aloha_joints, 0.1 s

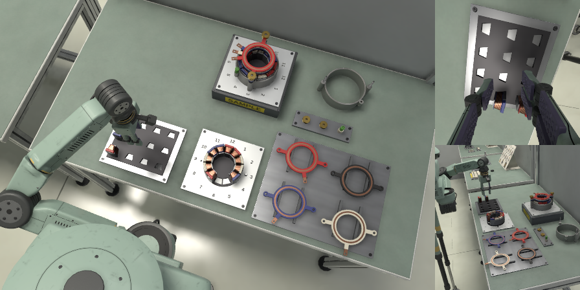R joints -96 107 62 120 60 104 46, 530 183 130, 0 -1 -100, -98 -20 0, 42. Torso joints 586. Base. Camera 243 -183 1193, 30 10 -95, 32 -95 0
[-1.679, 1.864, 1.089, 2.099, 1.053, 1.807, 0.810, 0.35, 0.586, 0.000, 0.000, 0.000]

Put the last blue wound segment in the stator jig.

[-1.750, 1.868, 1.158, 2.017, 1.117, 1.791, 1.134, 0.35, 0.586, 0.000, 0.000, 0.000]
